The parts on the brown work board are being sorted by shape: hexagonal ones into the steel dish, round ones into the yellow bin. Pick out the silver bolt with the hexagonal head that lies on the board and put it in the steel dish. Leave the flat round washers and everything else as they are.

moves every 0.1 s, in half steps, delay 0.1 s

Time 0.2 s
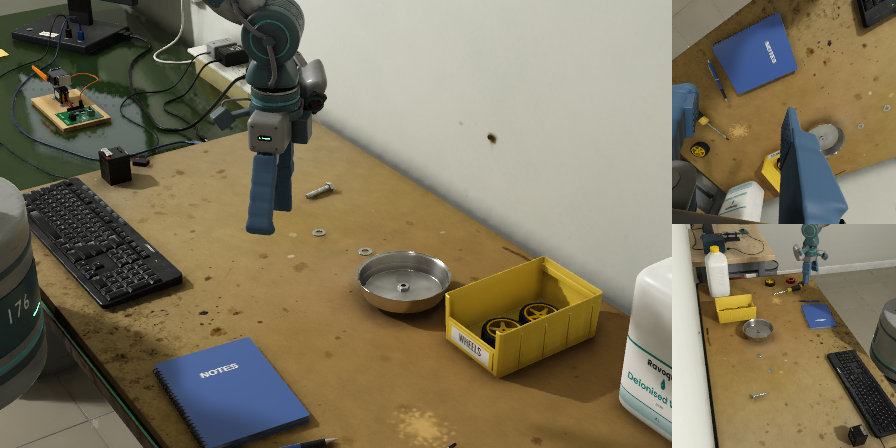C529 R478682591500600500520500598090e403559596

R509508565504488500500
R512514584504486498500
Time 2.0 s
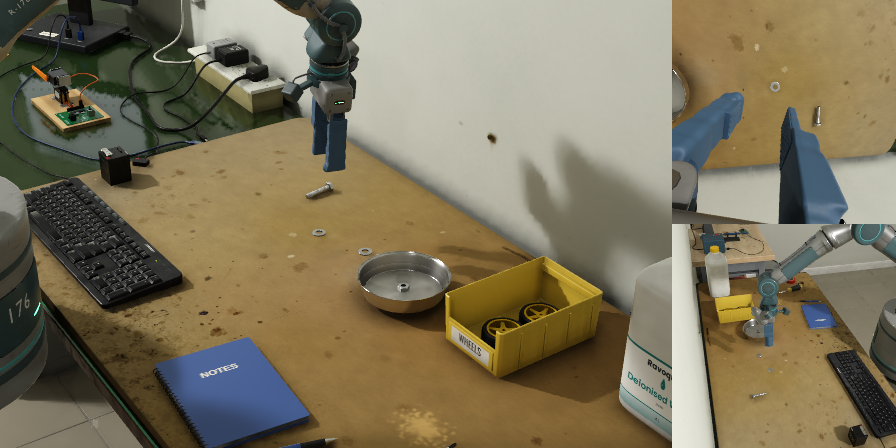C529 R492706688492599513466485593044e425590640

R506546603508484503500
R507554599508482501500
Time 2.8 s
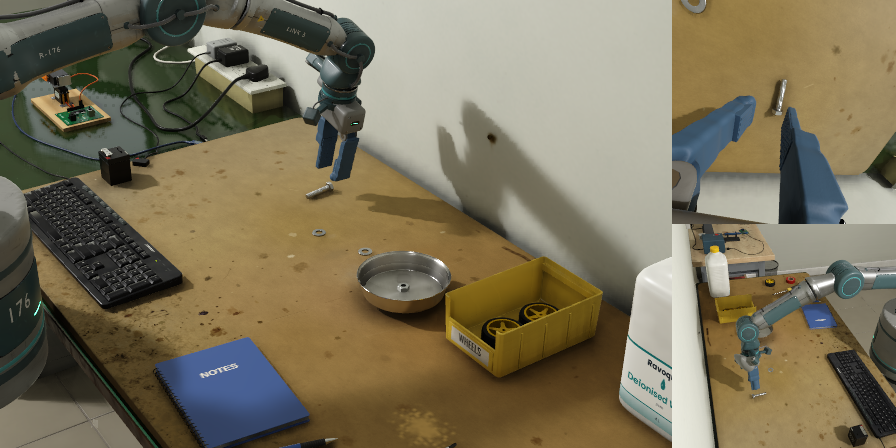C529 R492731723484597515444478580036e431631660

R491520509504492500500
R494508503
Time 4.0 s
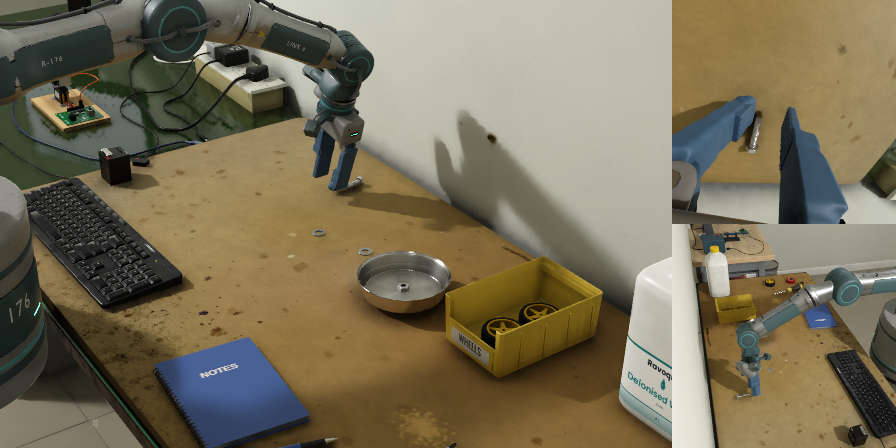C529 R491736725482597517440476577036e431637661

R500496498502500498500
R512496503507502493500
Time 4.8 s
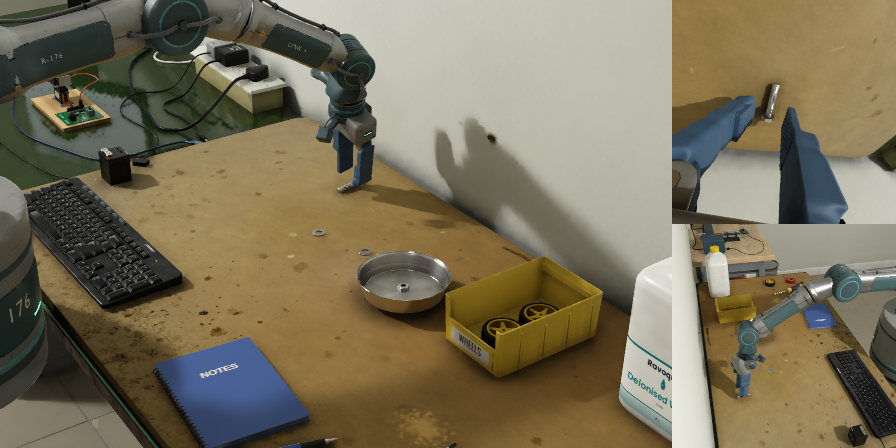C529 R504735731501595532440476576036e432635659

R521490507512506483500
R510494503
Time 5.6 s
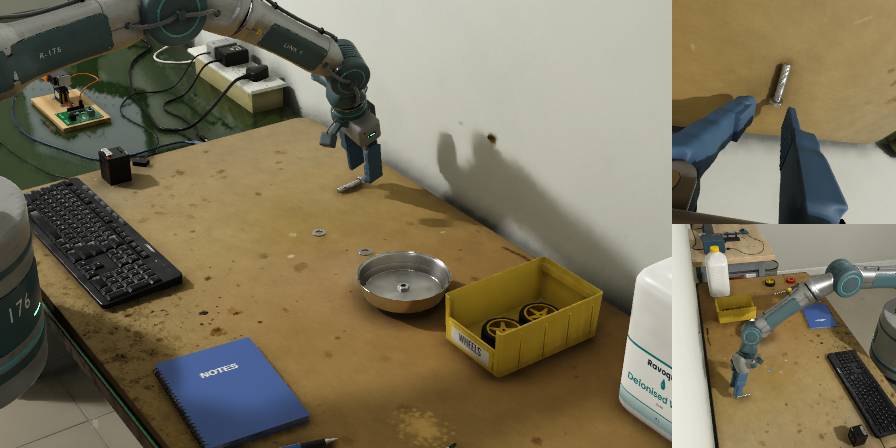C529 R508734732511592538439476576036e432630659

R503520508
R503528512
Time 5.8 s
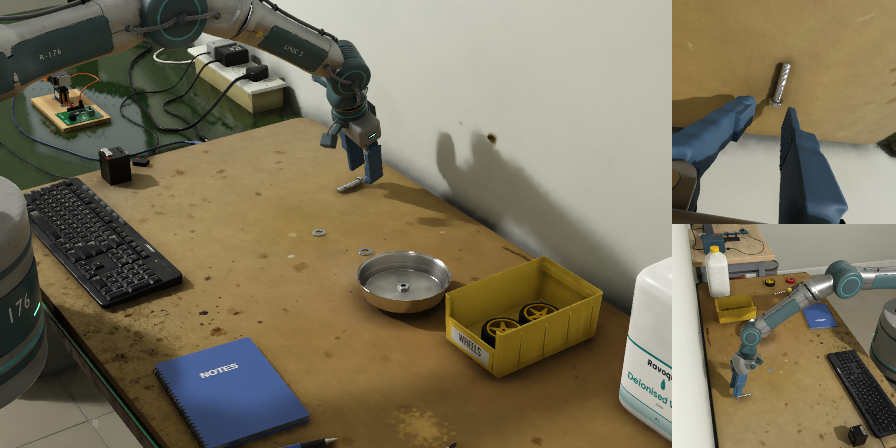C529 R509736733511592538439476576032e432632659

R503526510
R499520506
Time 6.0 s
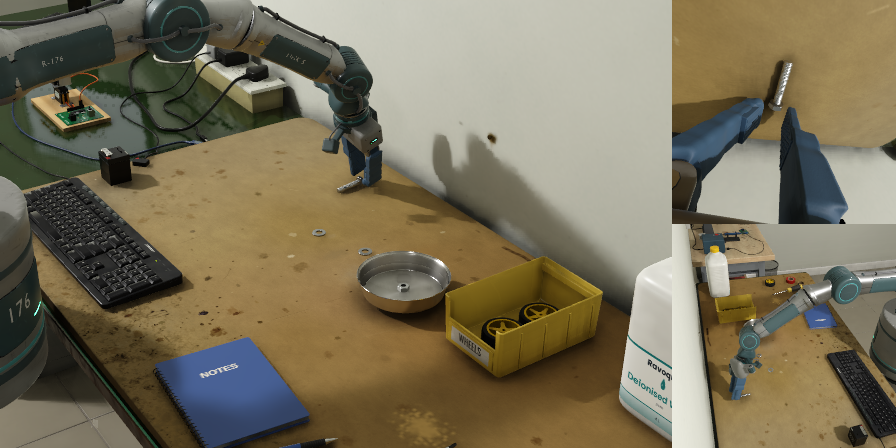C529 R509739735511592538439476576027e432637659

R498514500
hold
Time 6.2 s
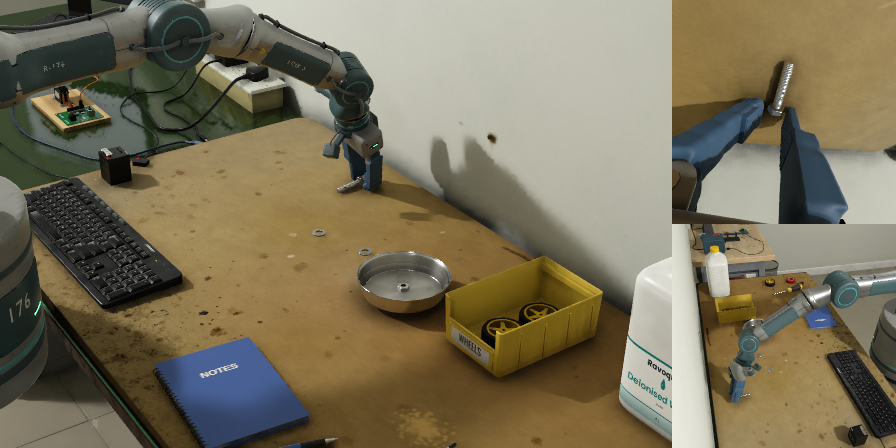C529 R510741735511592538439476576027e433641660

R496504500500502500488
hold
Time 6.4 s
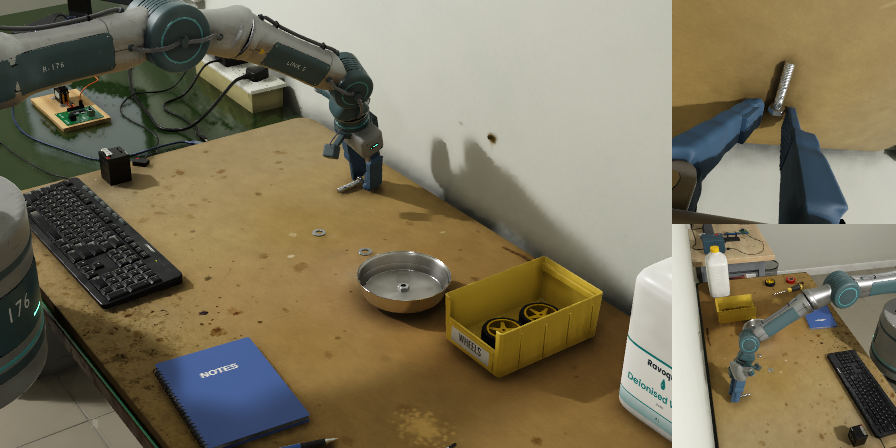C529 R510741735511592538440476576027e433641660

R496504500502500500500
hold
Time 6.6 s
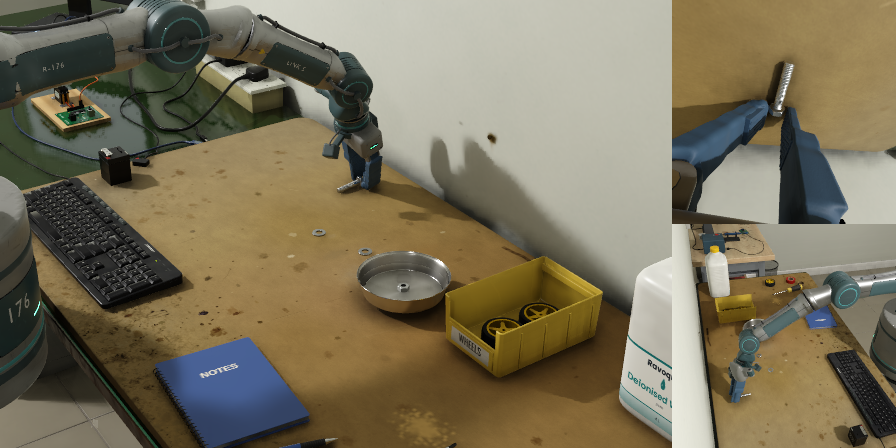C529 R510742735511592537440476576018e432641660

R496500498502500500495
hold
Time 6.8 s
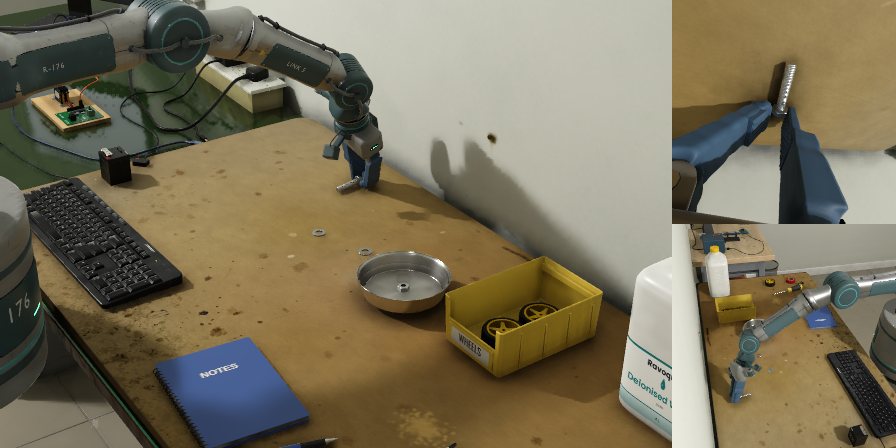C529 R510742735511592538440476576016e433641660

R496490498500500500492
R496478496500500498492
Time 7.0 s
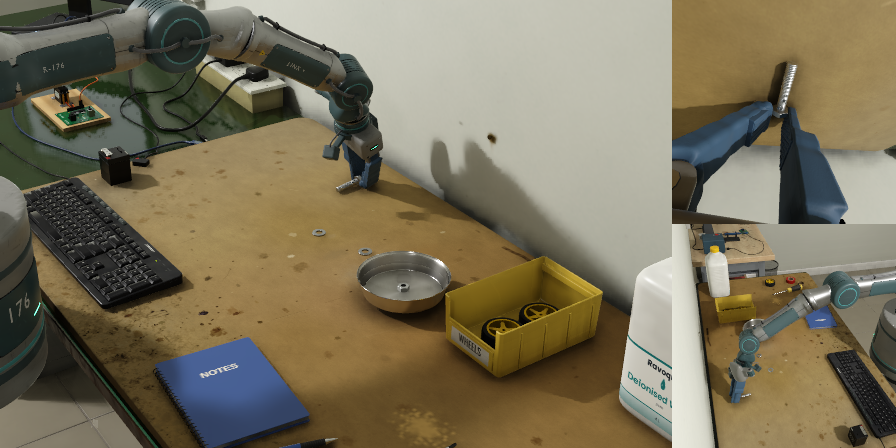C529 R510742735511592538440475576016e433641660

R498458498500500498492
R496442500
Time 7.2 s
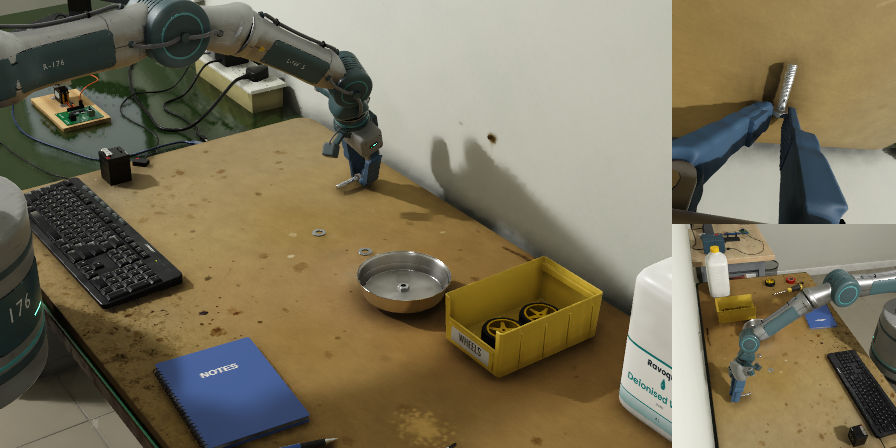C529 R510740735512592538440476576016e432639660

R494436499
R494438499
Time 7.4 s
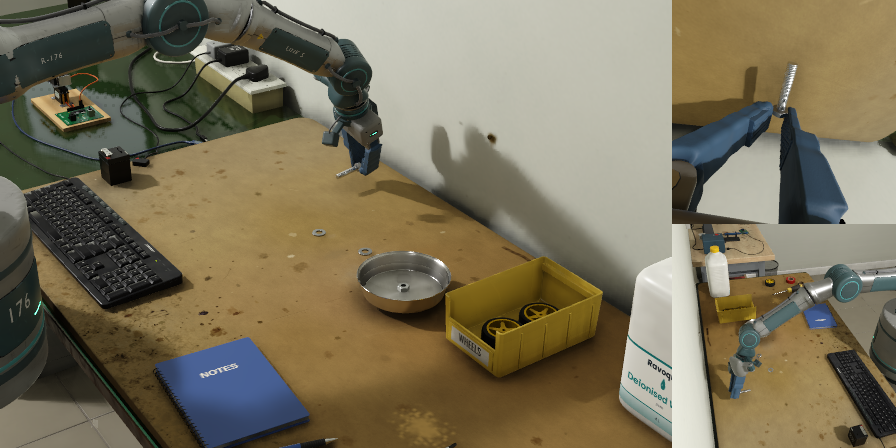C529 R509734736512592538440476576016e432635660

R496452500
hold
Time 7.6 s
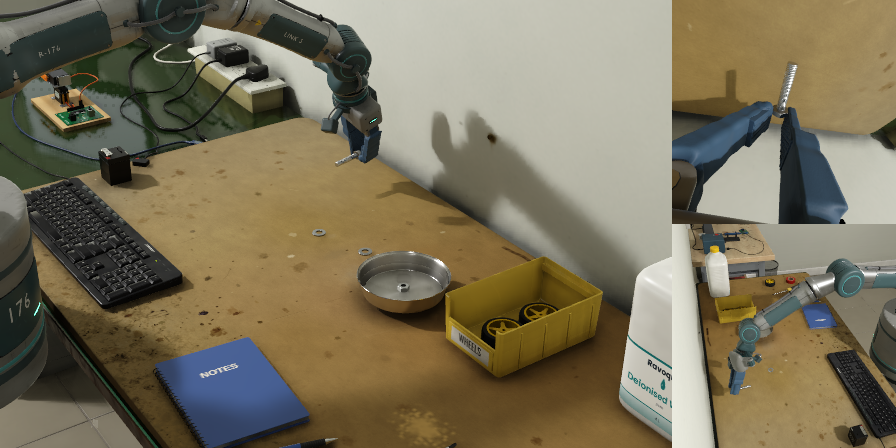C529 R509727736512592538440476576016e431629659

hold
hold
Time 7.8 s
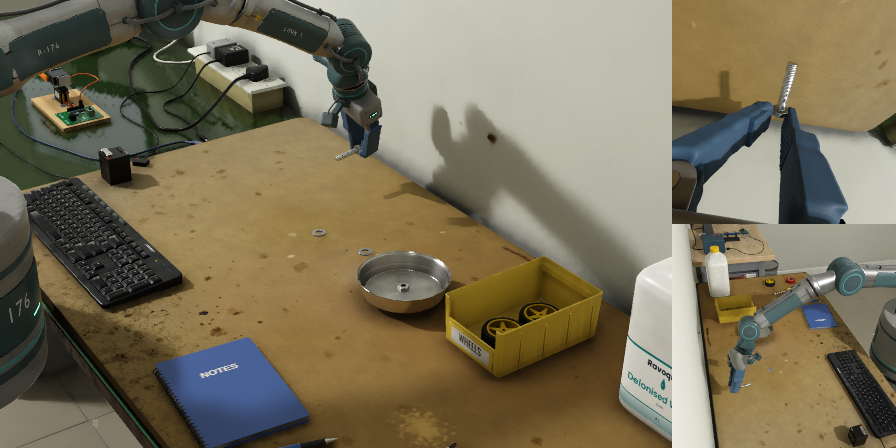C529 R509726736512592538440476576016e431628659

hold
R501490472498498498500
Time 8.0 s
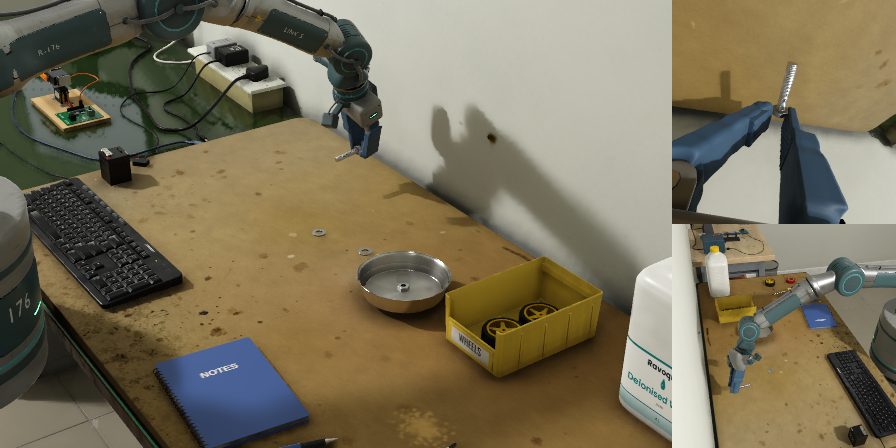C529 R509727736512592538440476576016e431628659

R508486447495498493500
R517480423493496491500
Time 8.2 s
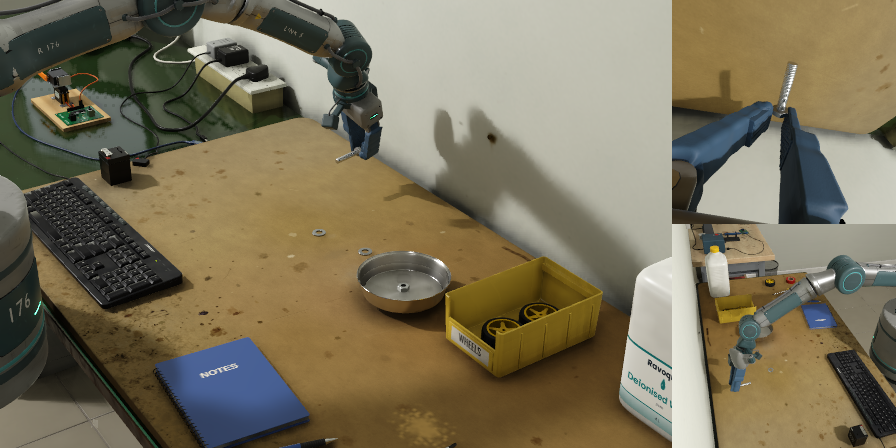C529 R510726732513592537439478576016e431626659

R518482412491496491500
R522486400491496491500
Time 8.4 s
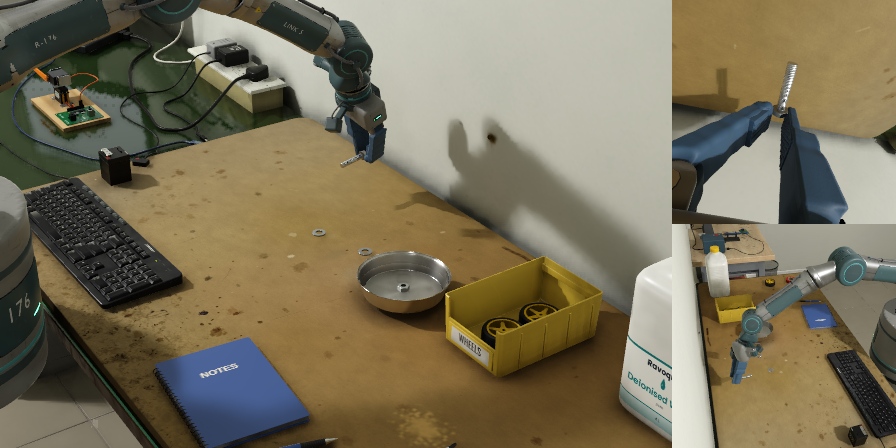C529 R512724724515592535437482575016e432620655

R521492392491496491500
R521494388491496489500
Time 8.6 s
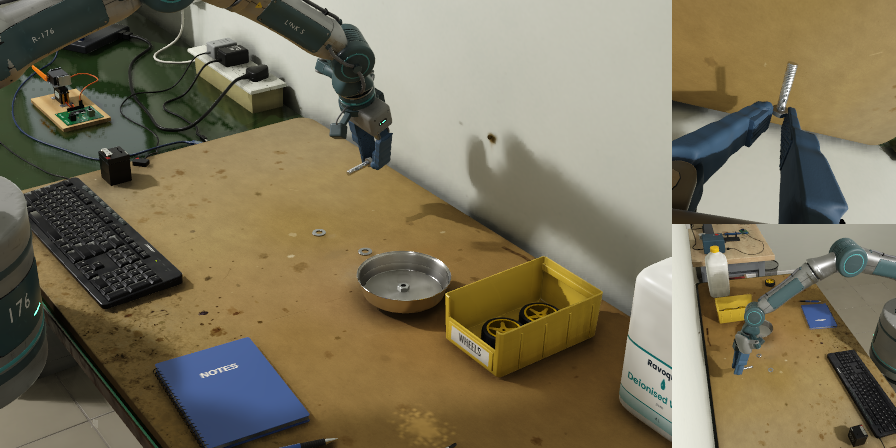C529 R515723713518593533435486575016e433615651

R521494390491496489500
R521492390491496491500
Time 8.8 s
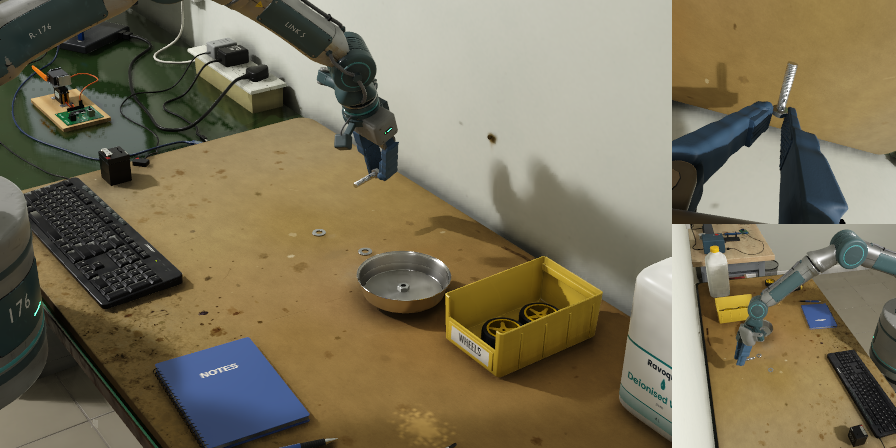C529 R517723701522593531434491574016e434610646

R523490386491496491500
R525490386491496489500
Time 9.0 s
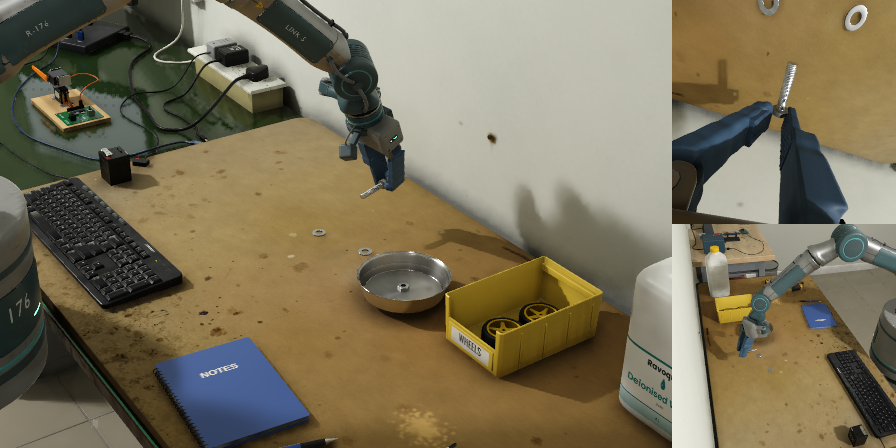C529 R520723689524593528432495573016e435606640

R525492388491496489500
R523496392491496489500
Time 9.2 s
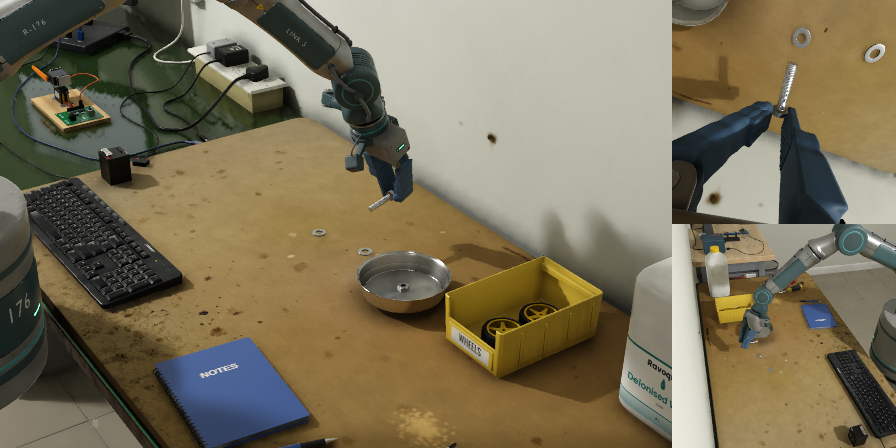C529 R523722677528592526431500572016e436603635

R522502394493496489500
R520504394493496489500
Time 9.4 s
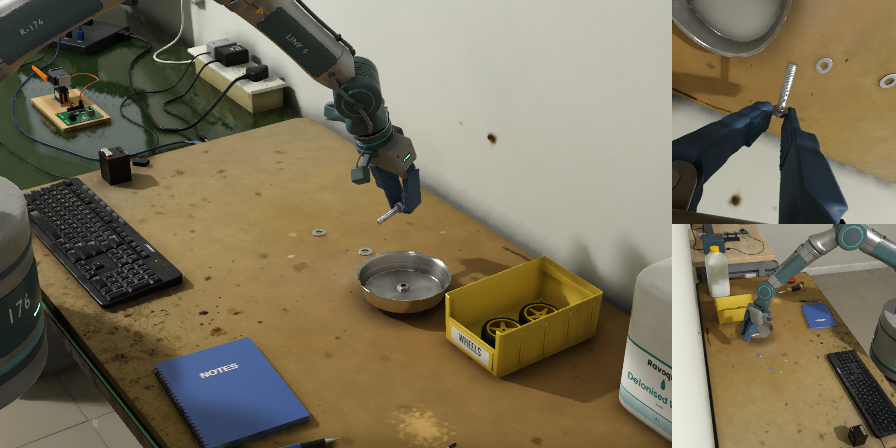C529 R526722666531592524430505571016e436600629

R519508391491494489500
R516516401491494489500
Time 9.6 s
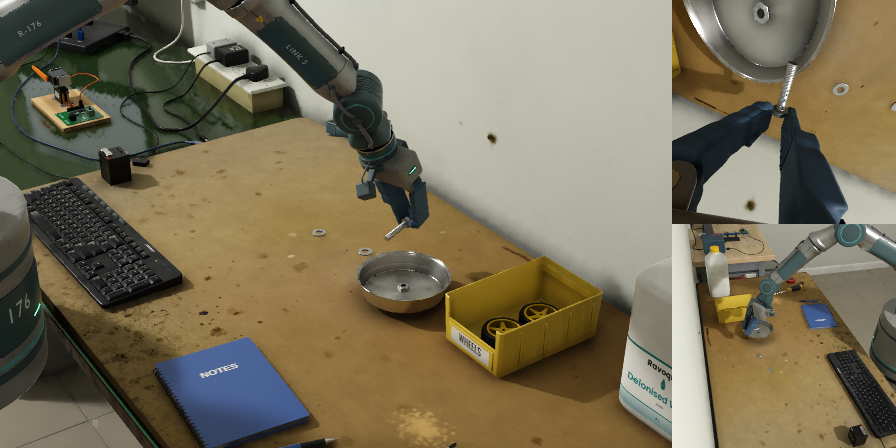C529 R529723655534591523429510569016e438600624

R512528417493496489500
R507538438493498489500
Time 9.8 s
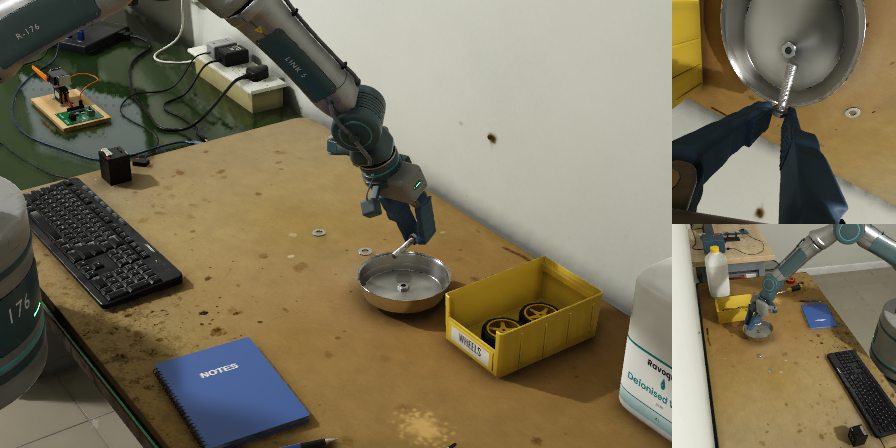C529 R530725644537590521428514567016e439600619

R503544458495498491500
R499540478
